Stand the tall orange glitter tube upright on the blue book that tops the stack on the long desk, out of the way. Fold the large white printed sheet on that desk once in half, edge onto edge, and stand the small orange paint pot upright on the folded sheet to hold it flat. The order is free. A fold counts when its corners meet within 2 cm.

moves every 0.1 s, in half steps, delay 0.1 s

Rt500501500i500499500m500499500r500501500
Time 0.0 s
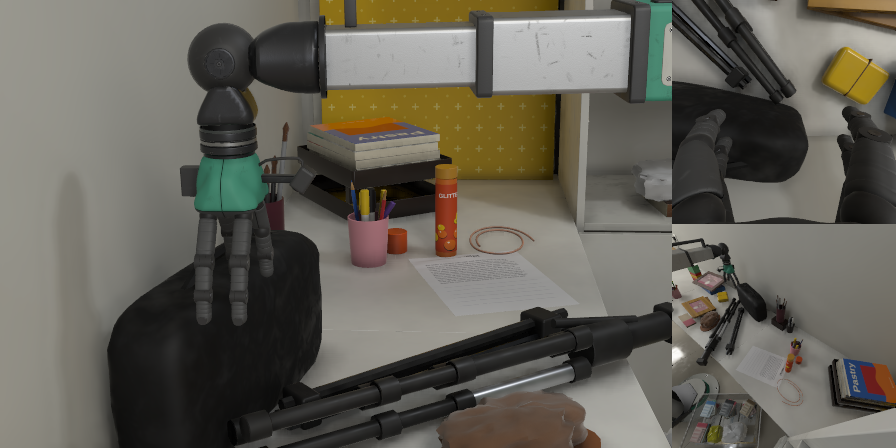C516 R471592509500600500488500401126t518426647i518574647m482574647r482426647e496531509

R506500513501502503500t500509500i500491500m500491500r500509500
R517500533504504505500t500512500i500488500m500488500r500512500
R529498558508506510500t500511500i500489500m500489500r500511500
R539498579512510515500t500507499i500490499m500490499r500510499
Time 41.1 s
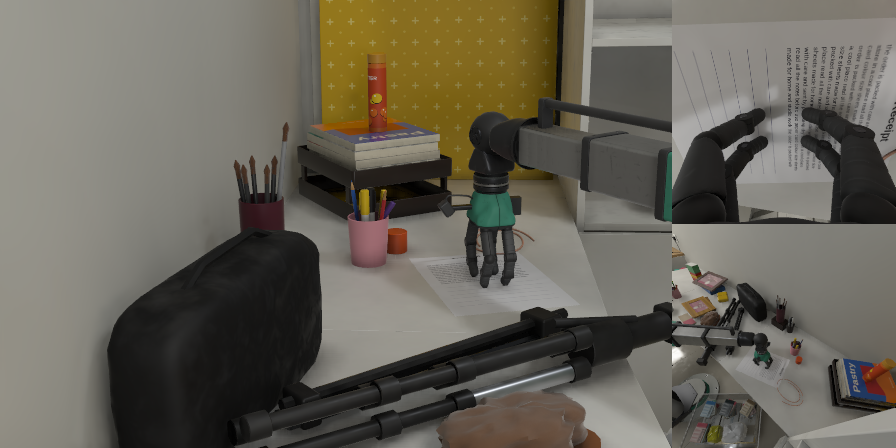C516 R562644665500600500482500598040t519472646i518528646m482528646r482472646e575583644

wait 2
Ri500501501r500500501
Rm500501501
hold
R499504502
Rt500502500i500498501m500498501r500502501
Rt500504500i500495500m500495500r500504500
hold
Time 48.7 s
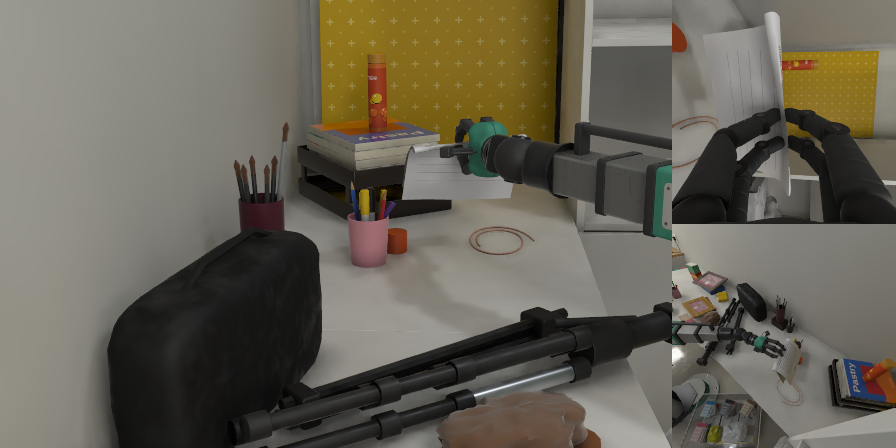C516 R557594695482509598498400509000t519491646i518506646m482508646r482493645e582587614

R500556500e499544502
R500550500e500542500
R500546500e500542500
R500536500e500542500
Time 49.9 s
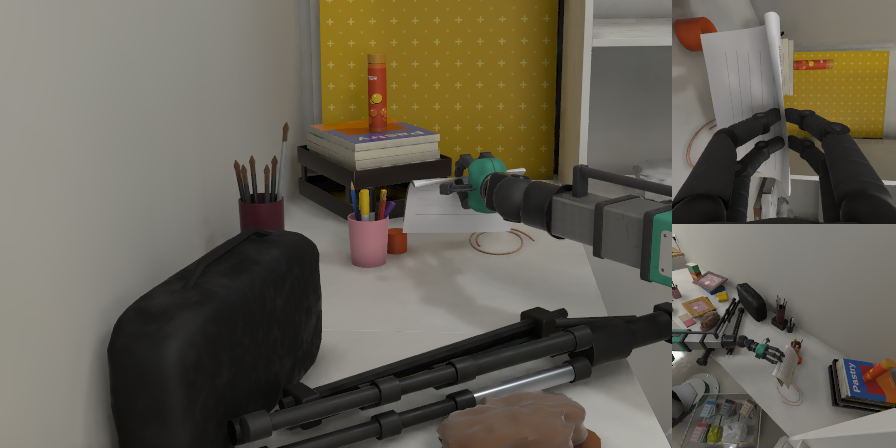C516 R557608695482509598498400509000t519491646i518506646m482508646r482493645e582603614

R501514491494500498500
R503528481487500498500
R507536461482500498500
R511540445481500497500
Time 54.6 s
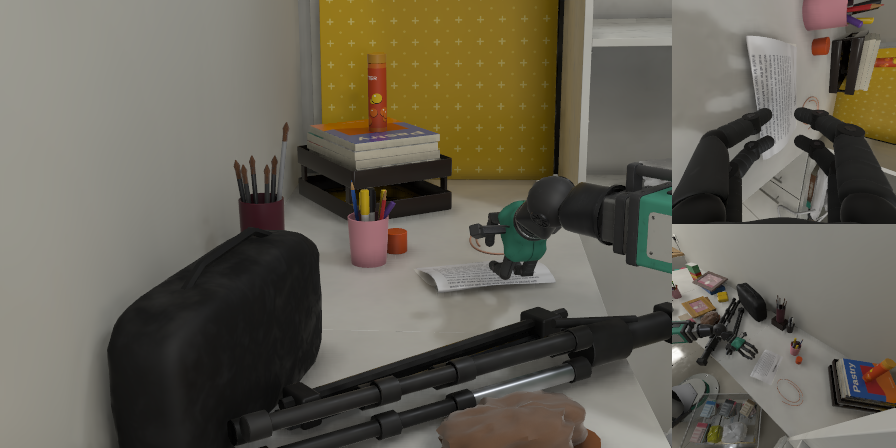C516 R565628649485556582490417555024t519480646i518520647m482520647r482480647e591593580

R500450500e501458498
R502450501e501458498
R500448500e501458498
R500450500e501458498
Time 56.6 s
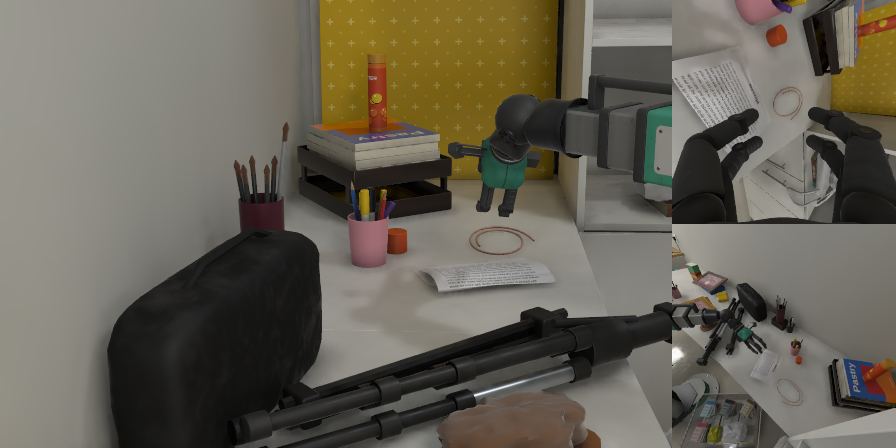C516 R562606664498562578514422562055t519464646i518536647m482535647r482465647e581568595

R484518559490530515500
R486518558490530515500
R486518558491532513500
R485518555491530513500
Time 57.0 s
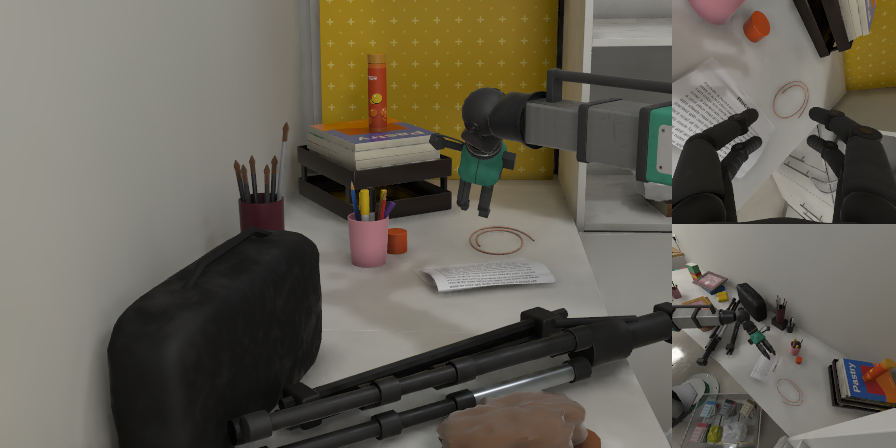C516 R559610678509569572537430562056t519464646i518536647m482536647r482465647e570568612

R484518552488530514500
R484518549488532514500
R482518548490530515500
R483520547491530513500
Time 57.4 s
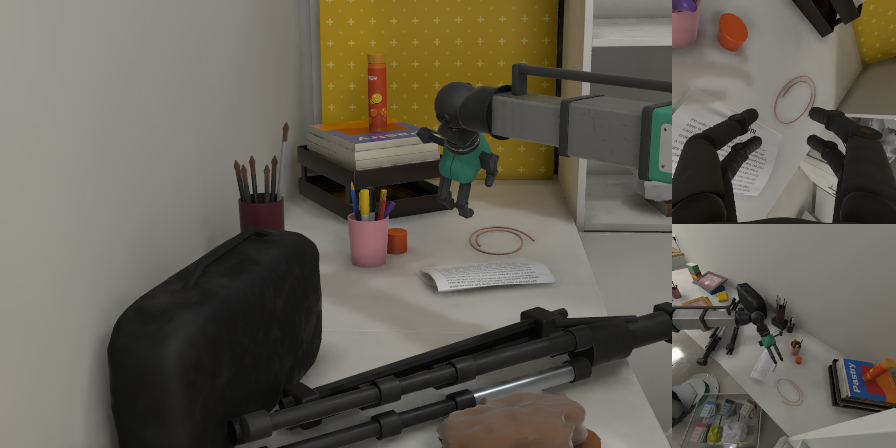C516 R556614689518576563558440555056t519464646i518536647m482536647r482465647e561567628

R483520544489530512500
R482518541488530514500
R484516538490530515500
R483516537490530515500
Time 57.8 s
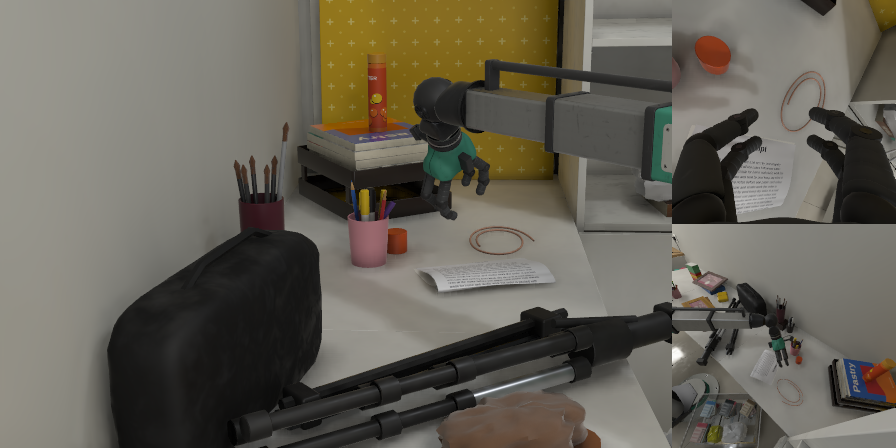C516 R552618698523583552576452544056t519464646i518536647m482536647r482465647e554568644

R481518535488532514500
R482516534488532514500
R483514529490530515500
R482514527490530515500
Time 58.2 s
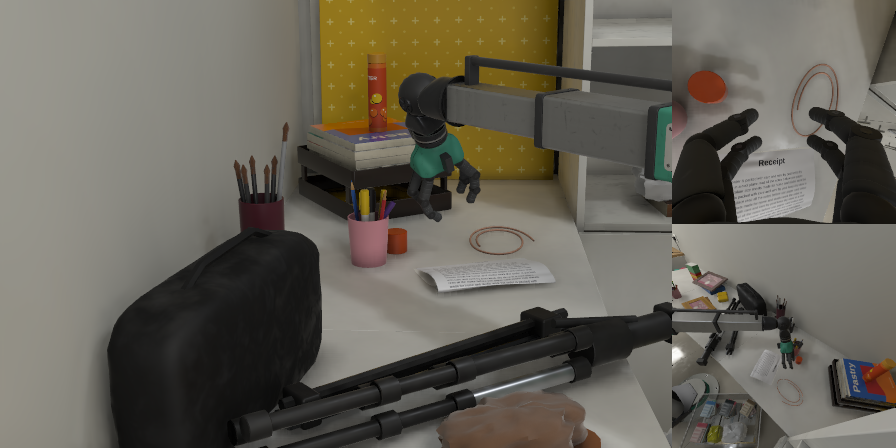C516 R548622705524589539589464527056t519464646i518536647m482536647r482465647e548568659

R482514527488530514500
R482514524488530514500
R481512521490530515500
R481512518490530515500
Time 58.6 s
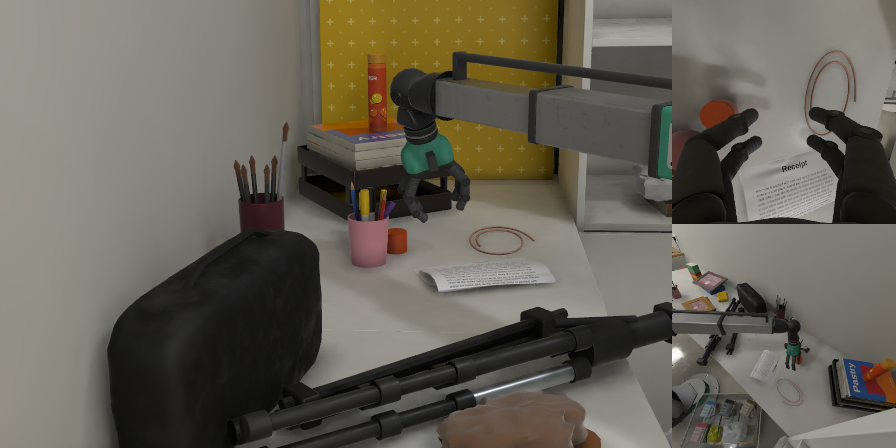C516 R544625710522594526597475508056t519464646i518536647m482536647r482465647e545568672

R481510518488530514500
R480510516488530514500
R481508511490530515500
R480506508491530513500
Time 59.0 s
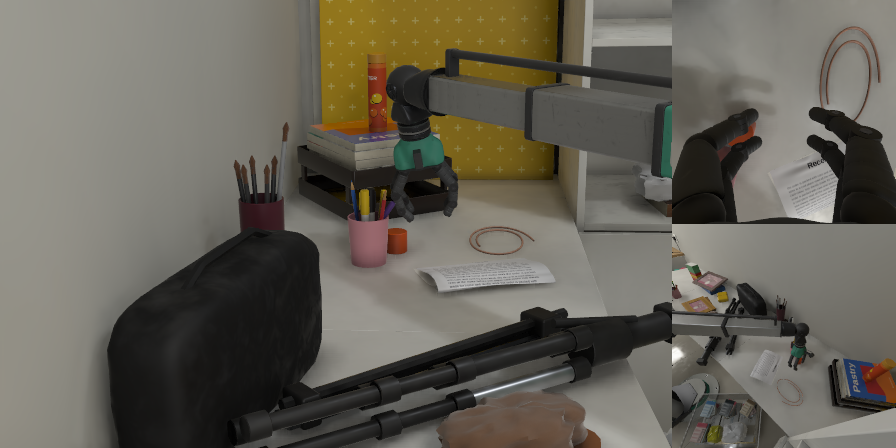C516 R539628714516598513598486486056t519464646i518536647m482536647r482465647e543568683

R480506508488532514500
R479506506488532514500
R481504504490530515500
R478502500490530515500
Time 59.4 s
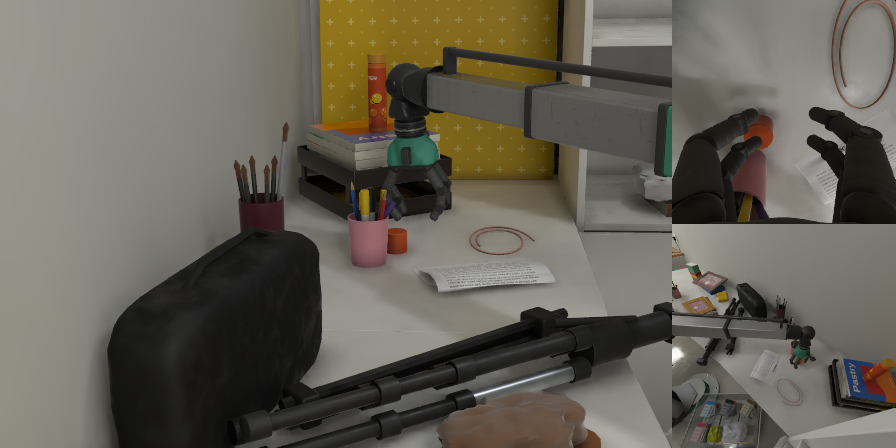C516 R534629715507600502593494464056t519464646i518536647m482536647r482465647e543568691

R478500497488530514500
R473498494489526512500
R472498491493520510500
R472498488496516507500
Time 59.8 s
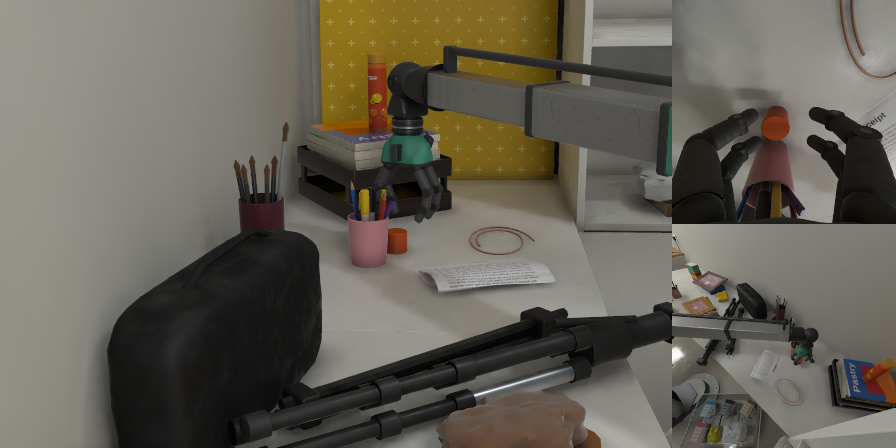C516 R529629713497600494584499445056t519464646i518536647m482536647r482465647e543568696

R474500488497512505500
R486500493498506503500
hold
R500500500
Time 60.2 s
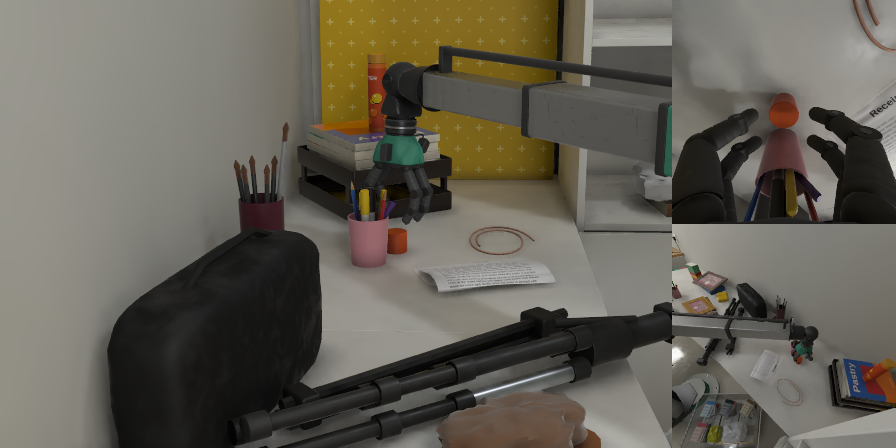C516 R524629711493599492579501439056t519464646i518536647m482536647r482465647e541568695

hold
R500502500
R500512500e500512500
R500526500e500526500
R500540500e500536500
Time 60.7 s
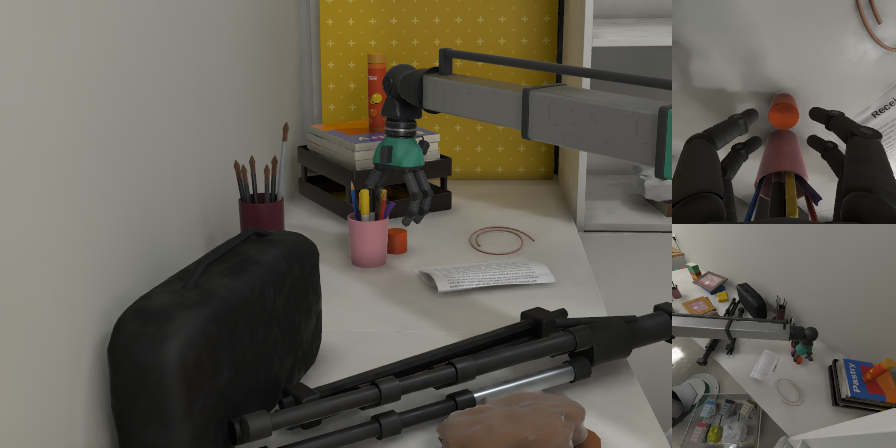C516 R524631711493599492579501439056t519464646i518536647m482536647r482465647e541569695

R500548500e500542500
R500546500e500544500
R500536500e502536501
hold
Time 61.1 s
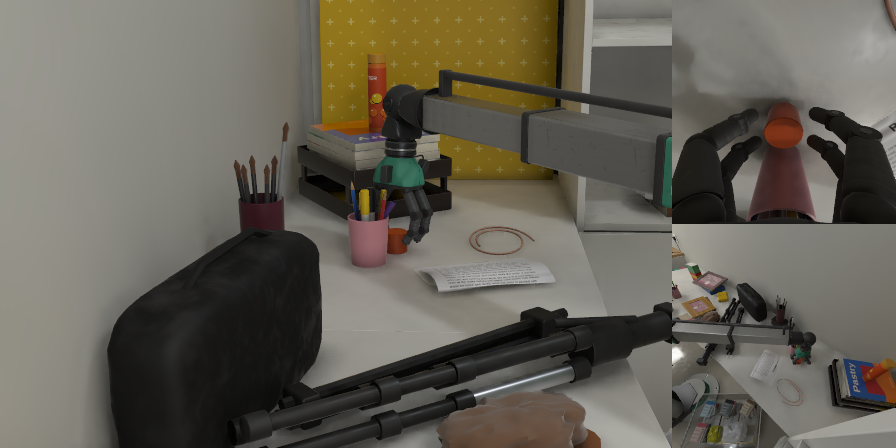C516 R524640711493599492579501439056t519464646i518536647m482536647r482465647e541578695

R500502500
hold
hold
Rt500507500i500492500m500492500r500508500
Rt500512500i500488500m500488500r500512500
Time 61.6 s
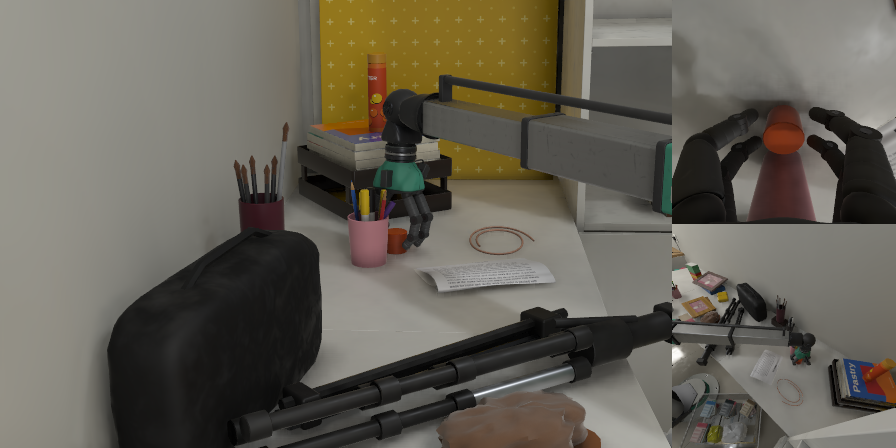C516 R524641711493599492579501439056t519464646i518536647m482535647r482465647e541580695

Rt500512500i500488500m500488500r500512500
Rt500512500i500488500m500488500r500512500
Rt500504499i500493498m500493498r500507498
Rt500510497i500485495m500485495r500515495
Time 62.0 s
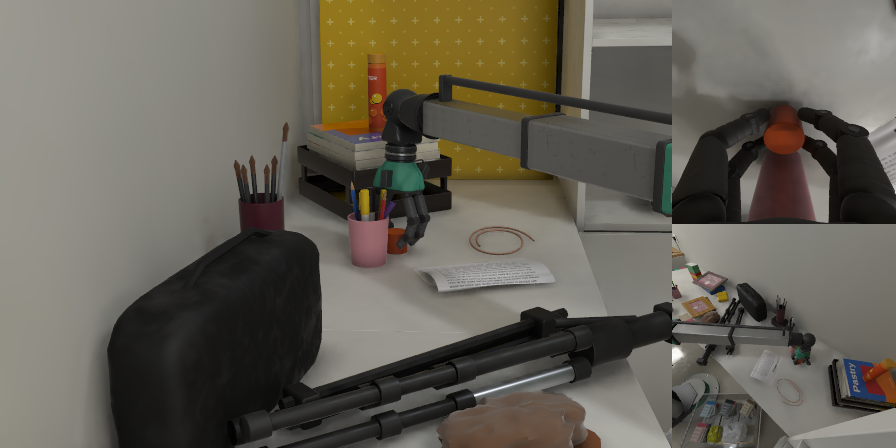C516 R524641711493599492579501439028t519479647i518522647m482522647r482478647e541580695

Rt500516493i500477490m500476490r500523490
Rt500517493i500476490m500475490r500525490
Rm500477491
Rt499515494
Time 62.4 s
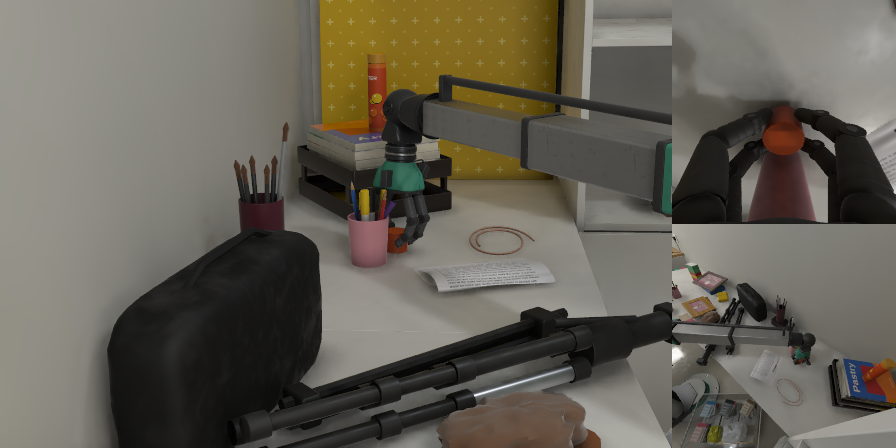C516 R524641711493599492579501439022t519481645i518519645m482519645r482481646e541580695

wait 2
R500496500
R500484500e502484501
R500466500e502468501
R500456500e502458501
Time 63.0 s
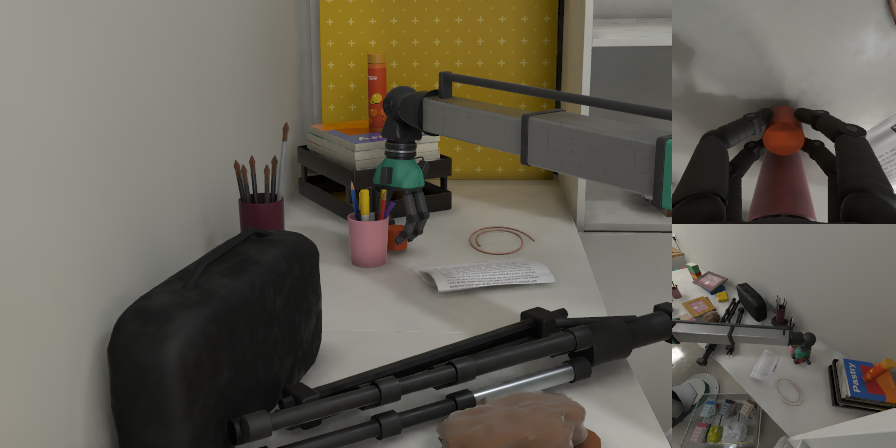C516 R524639711493599492579501439022t519481645i518519645m482519645r482481646e541579695

R500456500e500458500
R500468500e500468500
R500484500e500484500
hold
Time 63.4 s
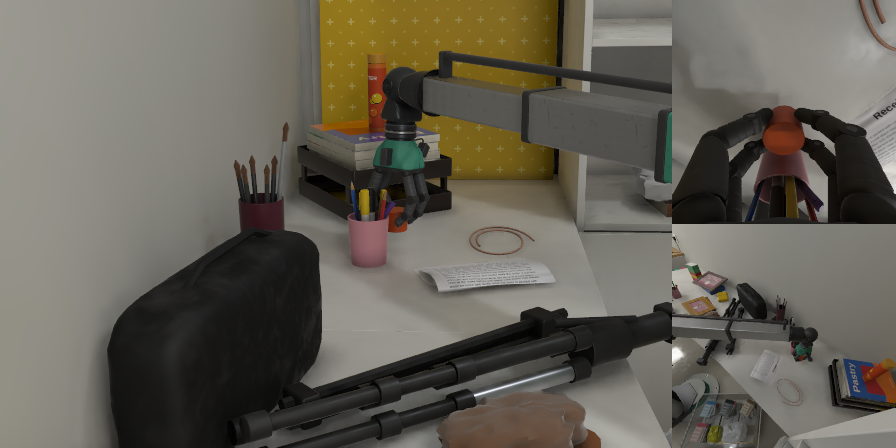C516 R524631711493599492579501439022t519481645i518519645m482519645r482481646e541570695

hold
hold
hold
R520500506
R545500508
